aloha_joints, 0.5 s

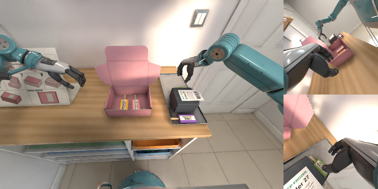R joints 80 52 -59 102 62 -76 33, 584 -251 127, -1 1 -100, 98 21 0, 48, tips 15 15 124, 21 78 125, 4 79 125. L joints 69 56 -38 84 117 -90 -59, 502 282 162, 2 -25 -97, -7 96 -26, 36, tips 15 -21 124, 21 -72 125, 4 -73 125. Torso joints 259. Base. Camera 166 -3 452, 67 -3 -74, -4 -100 0
[1.204, 0.976, -0.655, 1.472, 2.035, -1.563, -1.037, 0.38, 0.015, -0.021, 0.124, 0.021, -0.072, 0.125, 0.004, -0.073, 0.125, 1.397, 0.900, -1.025, 1.782, 1.074, -1.332, 0.579, 0.51, 0.015, 0.015, 0.124, 0.021, 0.078, 0.125, 0.004, 0.079, 0.125, 0.259, 0.000, 0.000, 0.000]

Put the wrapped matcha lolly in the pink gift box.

[1.203, 0.976, -0.654, 1.472, 2.036, -1.563, -1.038, 0.38, 0.016, -0.021, 0.124, 0.021, -0.072, 0.125, 0.004, -0.073, 0.126, 1.347, 0.830, -1.053, 1.582, 0.971, -1.229, 0.560, 0.51, 0.015, 0.015, 0.124, 0.021, 0.078, 0.125, 0.004, 0.078, 0.125, 0.259, 0.000, 0.000, 0.000]
